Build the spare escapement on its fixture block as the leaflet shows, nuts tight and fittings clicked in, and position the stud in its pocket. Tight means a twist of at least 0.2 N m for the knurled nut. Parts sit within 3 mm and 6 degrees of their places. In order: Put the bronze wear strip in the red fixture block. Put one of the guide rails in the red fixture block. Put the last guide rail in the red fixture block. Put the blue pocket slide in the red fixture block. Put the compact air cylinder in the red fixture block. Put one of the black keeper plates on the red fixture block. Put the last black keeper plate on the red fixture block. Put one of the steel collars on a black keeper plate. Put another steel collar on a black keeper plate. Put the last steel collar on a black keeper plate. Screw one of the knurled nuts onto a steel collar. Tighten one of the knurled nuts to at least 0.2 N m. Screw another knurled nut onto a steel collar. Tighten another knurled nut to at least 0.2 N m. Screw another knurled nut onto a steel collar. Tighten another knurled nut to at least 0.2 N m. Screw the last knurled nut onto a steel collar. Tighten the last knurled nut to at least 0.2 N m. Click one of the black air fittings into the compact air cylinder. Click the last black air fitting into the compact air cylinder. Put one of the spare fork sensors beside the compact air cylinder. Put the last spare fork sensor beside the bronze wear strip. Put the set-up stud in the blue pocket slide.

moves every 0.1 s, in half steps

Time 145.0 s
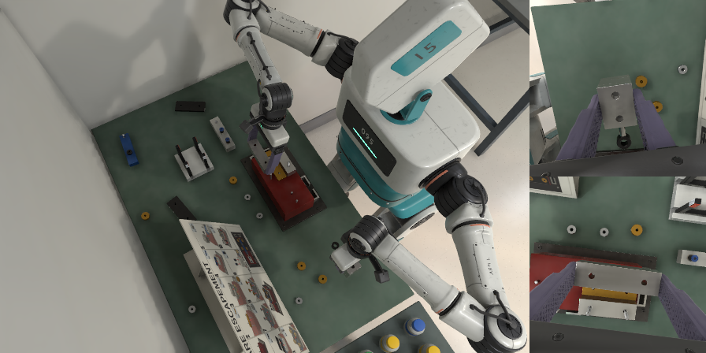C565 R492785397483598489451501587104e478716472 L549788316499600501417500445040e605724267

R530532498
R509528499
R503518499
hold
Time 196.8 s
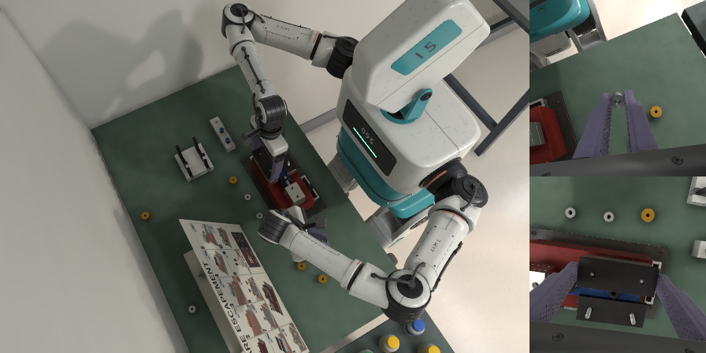C565 R494795398493600493450502587104e475726470 L534786333550586512524499403019e562719284

R500512500
R500512500
R500512500
R500510500
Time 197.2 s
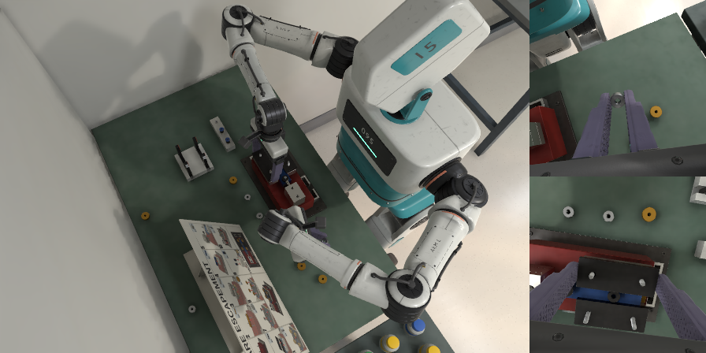C565 R494798398493600494450502587104e474728470 L534786333550586512524499403019e562719284

R500510500
R500510500
R500512500500498500500
R500514500
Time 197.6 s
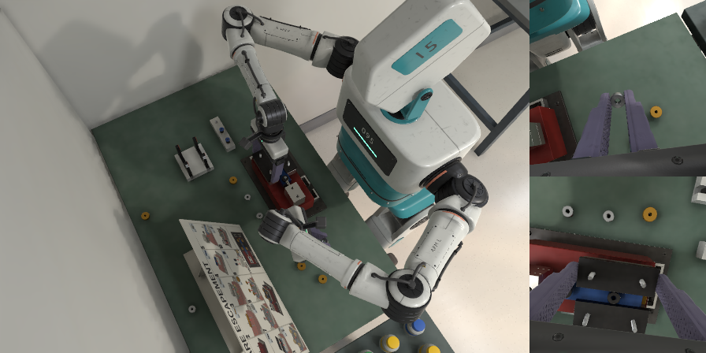C565 R494800398492600494449502586104e474728470 L534786333550586512524499403019e562719284

hold
L500498500
hold
hold
R500500500500500500518
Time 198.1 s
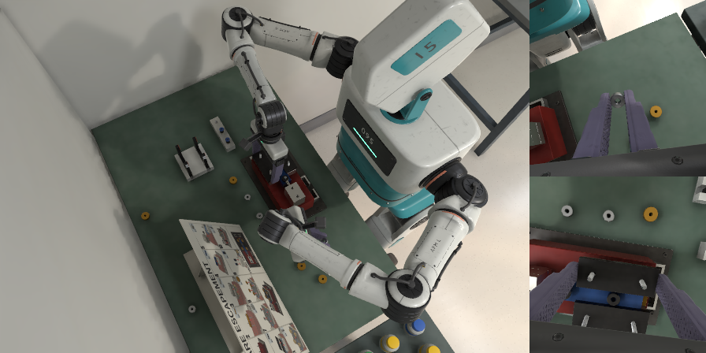C565 R494800398492600494449502586104e474729469 L534786333550586512524499403019e562719284

hold
hold
hold
hold
hold
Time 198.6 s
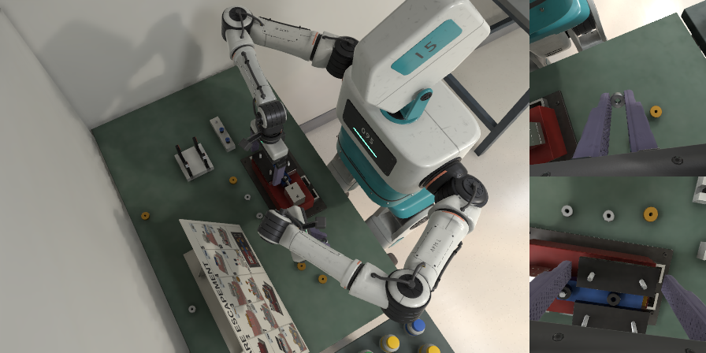C565 R494800398492600494449502586122e474729469 L534786333550586512524499403019e562719284

R500486500
R500468500500502500500
R501452498501502498500e505472498
R496446494503502497500
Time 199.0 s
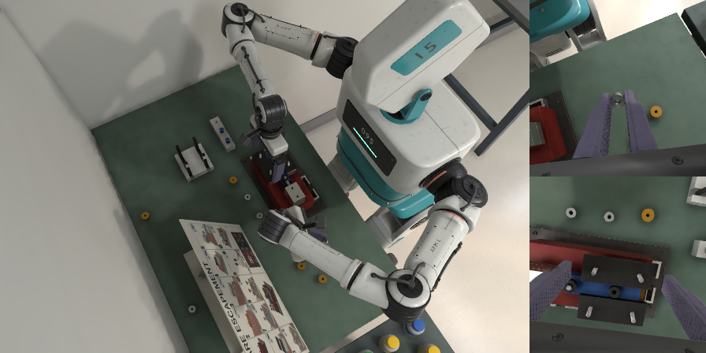C565 R494792397493600494450502587122e475725470 L534786333550586512524499403019e562720284

R483456481503500497500
R473470469504500495460
R463488461502500494460
R458500457501500496460
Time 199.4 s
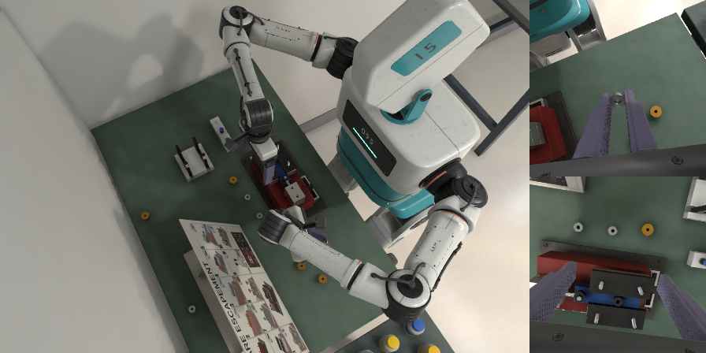C565 R487787390497600496450502587099e474723464 L534786333550586512524499403019e562720284

R460510456503500497460
R464518458503500497460
R472532467501500496466
R480544478e496514482
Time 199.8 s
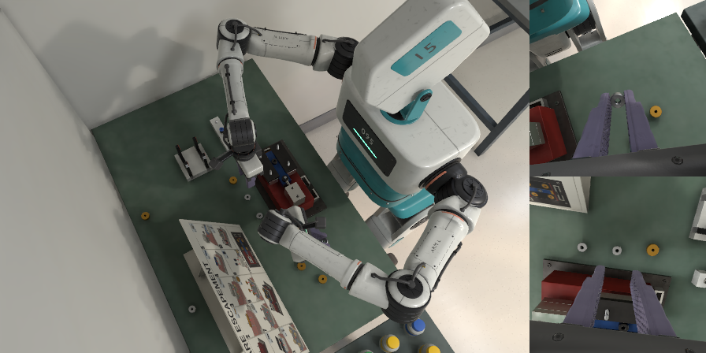C565 R481791382500600499450501587036e472725455 L534786333550586512524499403019e562720284

R491552488
R497556497
R500560500
R500560500
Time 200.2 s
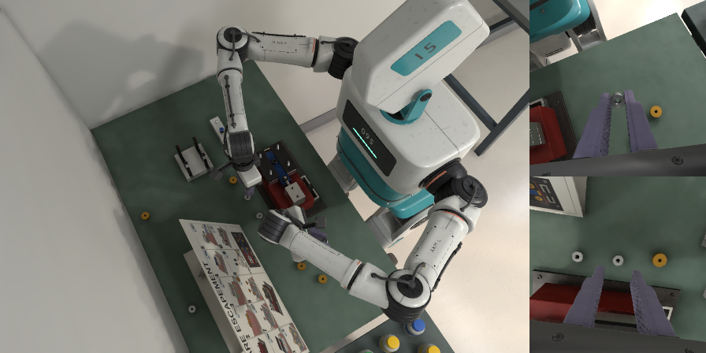C565 R480805381500600498450501587036e471730453 L534786333550586512524499403019e562720284

R500554500
R500546500
R500534500
R500524500
